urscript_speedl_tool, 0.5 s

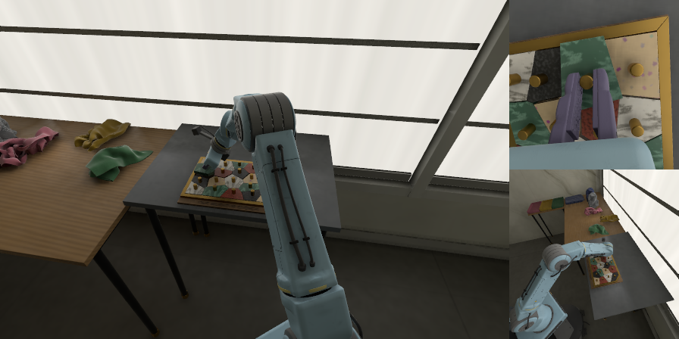R -169 552 694, -57 82 7, 12 -1 99, 12. Base. Head -27 40. Camera 1446, 0 64 77, 100 0 0

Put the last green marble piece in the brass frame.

speedl(in_tool([-0.011, -0.008, 0.011, -0.01, 0.00, 0.01]), a=5)
rq_move(230)
set_base([0.000, 0.000, 0.000])
set_head([0.00, 0.00])
